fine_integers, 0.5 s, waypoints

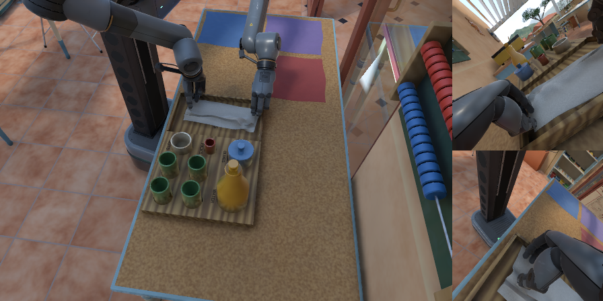R 328 -277 47, 8 -30 -95, -23 92 -31, 31, tips 16 23 124, 26 70 125, 6 70 125, -13 40 67. L 543 -216 31, 6 -24 -97, -26 93 -25, 9, tips 18 -33 124, 24 -58 125, 6 -59 124, -13 -40 67. Base. Camera 737 -952 836, -22 54 -81, 92 39 0
32815,-27650,4666,-3716,30416,-4798,3081,1626,2280,12366,2564,7014,12452,560,7009,12463,-1311,4035,6710,54274,-21609,3096,-4094,30607,-3889,944,1793,-3253,12428,2446,-5774,12457,560,-5920,12444,-1311,-4043,6715,0,0,0

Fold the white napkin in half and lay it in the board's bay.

35365,-28110,6143,-3774,30702,-3670,3066,1636,2290,12367,2560,7012,12519,560,7037,12467,-1312,4033,6736,54395,-21652,2681,-4105,30603,-3914,960,1725,-3212,12443,2455,-5768,12458,560,-5899,12435,-1315,-4042,6725,-1,0,6
